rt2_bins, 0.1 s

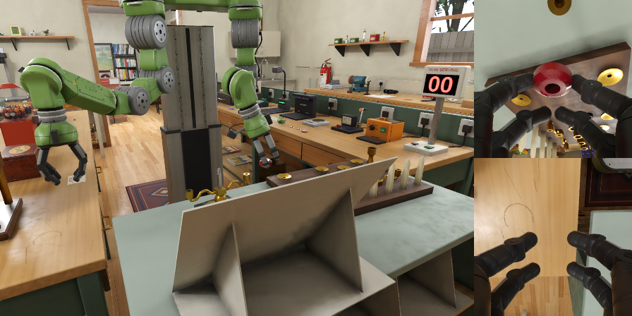R 372 -509 1030, 0 0 -100, 0 100 0, 29, tips 18 -23 147, 18 22 147, -18 22 147, -18 -22 147. L 501 52 1017, 15 35 -92, -92 40 0, 32, tips 18 23 147, 18 -25 147, -18 -9 142, -18 10 143. Base. Camera 1216 -419 1321, -84 42 -33, 45 89 -2

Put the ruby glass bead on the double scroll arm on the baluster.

0 128 128 128 128 128 128 195 128 128 128 128 128 128 128 128 128 128 128 128 126 110 134 129 128 136 221 128 128 128 128 127 128 128 128 128 128 128 128 128 128 128
